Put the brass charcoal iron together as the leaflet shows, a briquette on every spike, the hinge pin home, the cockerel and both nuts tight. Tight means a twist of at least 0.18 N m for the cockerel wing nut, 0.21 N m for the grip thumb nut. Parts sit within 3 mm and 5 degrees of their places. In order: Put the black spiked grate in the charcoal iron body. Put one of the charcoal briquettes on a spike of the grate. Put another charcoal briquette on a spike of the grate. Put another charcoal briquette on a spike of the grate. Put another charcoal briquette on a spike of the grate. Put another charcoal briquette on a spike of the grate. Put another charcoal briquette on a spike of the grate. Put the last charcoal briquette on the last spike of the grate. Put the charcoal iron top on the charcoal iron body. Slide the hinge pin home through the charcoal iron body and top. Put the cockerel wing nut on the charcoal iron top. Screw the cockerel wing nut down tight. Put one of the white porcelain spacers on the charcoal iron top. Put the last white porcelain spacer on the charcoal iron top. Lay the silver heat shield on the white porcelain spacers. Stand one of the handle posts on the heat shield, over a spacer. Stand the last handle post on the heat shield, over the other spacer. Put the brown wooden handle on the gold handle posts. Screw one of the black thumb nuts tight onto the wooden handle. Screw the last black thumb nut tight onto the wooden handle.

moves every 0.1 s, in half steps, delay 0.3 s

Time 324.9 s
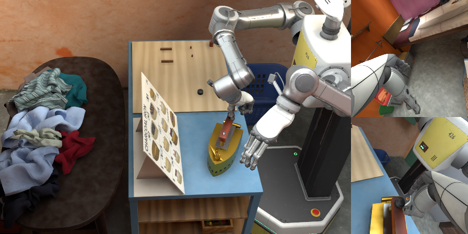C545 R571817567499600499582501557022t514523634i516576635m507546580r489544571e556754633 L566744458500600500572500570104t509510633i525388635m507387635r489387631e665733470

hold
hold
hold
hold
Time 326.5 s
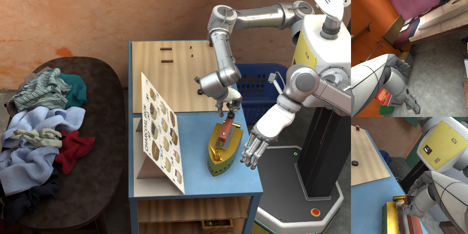C545 R558817569500600500582500557019t515527634i516577635m507547580r489544571e554755636 L567744458500600500572500570104t509510633i525388635m507387635r489387631e665733470

R519498463t500498500i498495499
R512498470t500499500i499493499
R536500505i500492499
R563498541i500493499e481486543
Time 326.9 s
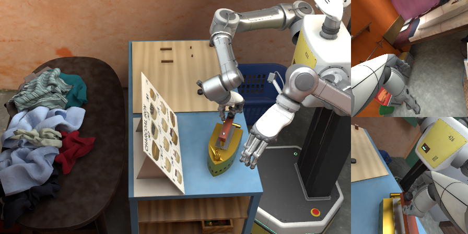C545 R562817565500600500582500557024t514524634i516583636m507547580r489544571e557756631 L566744458500600500572500570104t509510633i525388635m507387635r489387631e665734470

R542496547i500499500e484484542
R502496529
R479498522i500502501
R476500530t501505499i500501500
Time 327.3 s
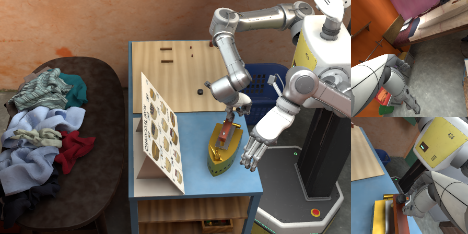C545 R570818566499600500582501557021t514524634i516576635m507546580r489544571e556755632 L566745457500600500572500570104t509510633i525388635m507387635r489387631e665734470

R486500538t501507499
R493498533t501509499
R469496500t502510499
R442496464t502509499e521510447
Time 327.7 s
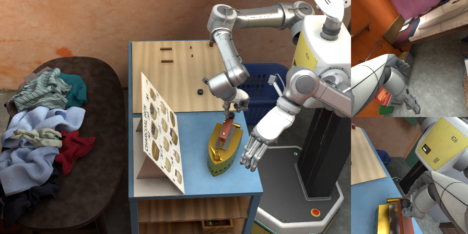C545 R566818571499600500582501557028t513518635i516578635m507546580r489544571e554754637 L566745457500600500572500570104t509510633i525388635m507387635r489387631e665734470

R463500460t500502500
R503502476t500497500
R526500483
R530498473
